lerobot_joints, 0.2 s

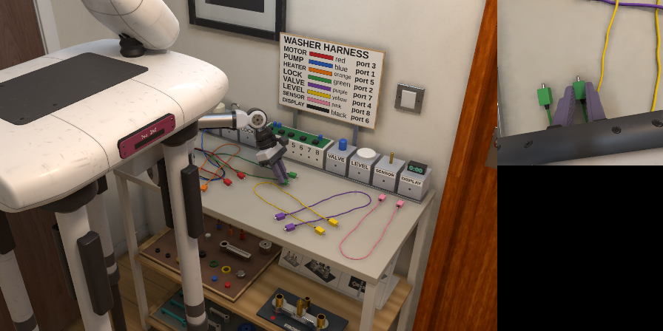R joints -62 80 95 110 83 67 43, 707 -54 26, 2 -47 -88, -100 -5 0, 17. Torso joints 677. Base. Camera -544 -790 965, 70 49 -52, 57 -82 -1
{"j1.pos": -62.0, "j2.pos": 79.7, "j3.pos": 95.4, "j4.pos": 109.7, "j5.pos": 82.9, "j6.pos": 67.2, "j7.pos": 42.8, "grip.pos": 15, "t1.pos": 677.2, "forward.pos": 0.0, "left.pos": 0.0, "turn_left.pos": 0.0}

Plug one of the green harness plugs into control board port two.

{"j1.pos": -62.3, "j2.pos": 81.4, "j3.pos": 93.2, "j4.pos": 110.0, "j5.pos": 80.9, "j6.pos": 68.4, "j7.pos": 41.7, "grip.pos": 0, "t1.pos": 677.3, "forward.pos": 0.0, "left.pos": 0.0, "turn_left.pos": 0.0}
